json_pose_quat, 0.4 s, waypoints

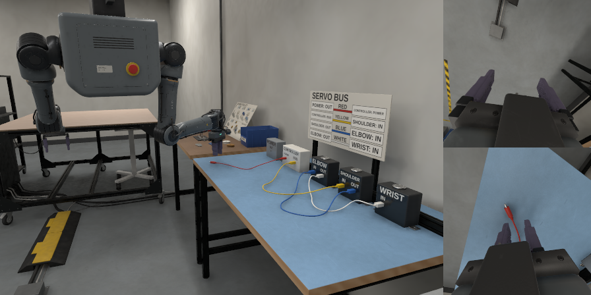R 213 -547 864, 3 -3 -100, 45 -89 4, 32. L 611 239 901, 0 0 -100, 0 -100 0, 94. Base. Camera -1210 176 1263, 86 -45 -23, -47 -88 -1
{"right": {"position": [0.213, -0.547, 0.864], "rotation": [0.016, 0.973, 0.232, 0.011], "gripper": 0.032}, "left": {"position": [0.611, 0.239, 0.901], "rotation": [0.000, -1.000, 0.000, 0.000], "gripper": 0.094}, "base": [0.000, 0.000, 0.000]}

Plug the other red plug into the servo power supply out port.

{"right": {"position": [0.222, -0.526, 0.858], "rotation": [0.003, 0.944, 0.329, 0.002]}, "left": {"position": [0.611, 0.238, 0.902]}}
